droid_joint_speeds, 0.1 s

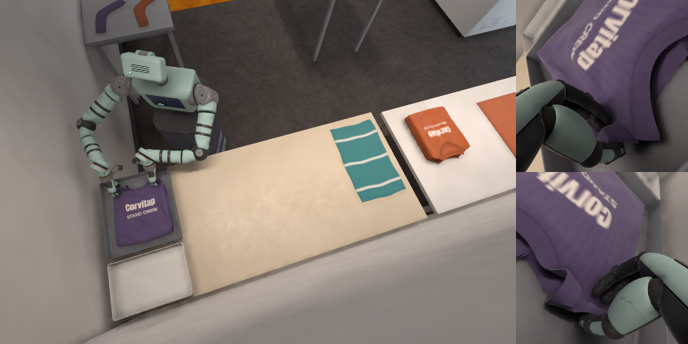R joints 61 54 -45 91 77 -80 55, 612 -220 29, -9 -2 -100, 97 23 -10, 24, tips 12 21 105, 18 57 105, 3 58 105. L joints 76 18 -62 90 81 -130 142, 523 -29 30, -10 -4 -99, -93 -36 10, 24, tips 13 -21 105, 18 -58 105, 3 -58 105. Torso joints 185. Base. Camera 891 595 1430, -34 -2 -94, -14 99 3

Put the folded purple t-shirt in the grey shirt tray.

[0.06, 0.05, 0.03, 0.09, 0.05, -0.09, 0.11, 0.71, 0.000, 0.000, 0.000, 0.000, 0.000, 0.000, 0.000, 0.000, 0.000, 0.08, 0.02, 0.02, 0.08, 0.13, -0.15, 0.13, 0.70, 0.000, 0.000, 0.000, 0.000, 0.000, 0.000, 0.000, 0.000, 0.000, 0.000, 0.000, 0.000, 0.00]
